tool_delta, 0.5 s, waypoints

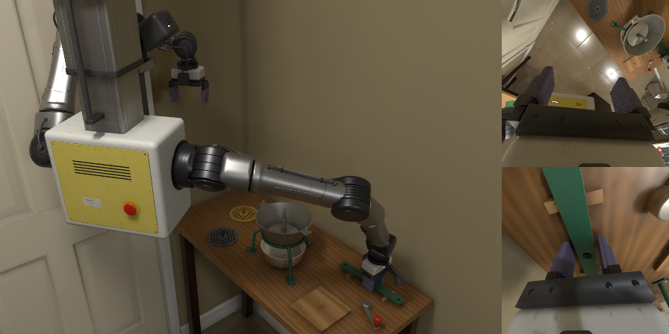R 402 1042 1156, -3 100 4, -79 1 -61, 41. L -205 465 1390, 0 100 0, 97 0 -26, 94. Base. Camera 1069, -1 46 89, 100 1 0

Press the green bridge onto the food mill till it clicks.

R500500500500500499460 B500500500
